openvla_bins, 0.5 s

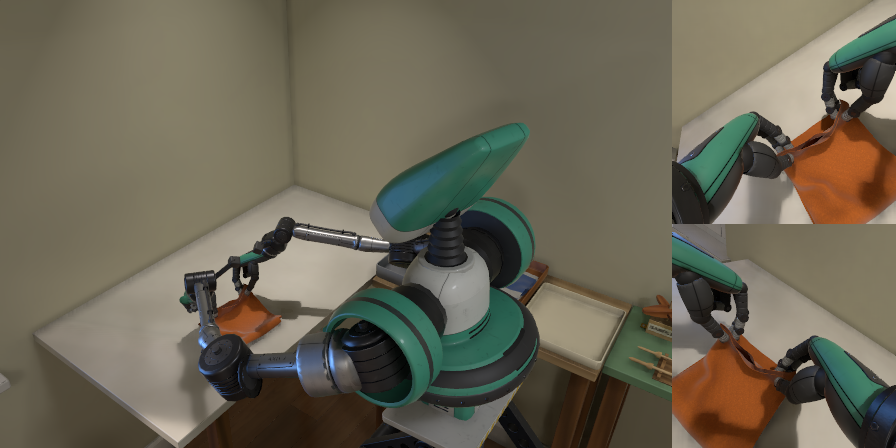R -252 187 1651, -8 96 28, -91 -19 38, 0, tips 16 41 123, 24 56 125, 6 55 124, -10 43 56, -22 42 51. L -327 234 1570, 22 75 62, 65 37 -67, 0, tips 16 -41 124, 23 -55 125, 7 -56 125, -10 -42 57, -22 -42 52. Base. Camera 1072, 0 -86 -51

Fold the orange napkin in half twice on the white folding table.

125 131 132 126 131 124 0 128 128 128 128 128 128 128 128 128 128 128 128 128 128 128 125 130 133 123 130 125 0 128 128 128 128 128 128 128 128 128 128 128 128 128 128 128 128 128 128
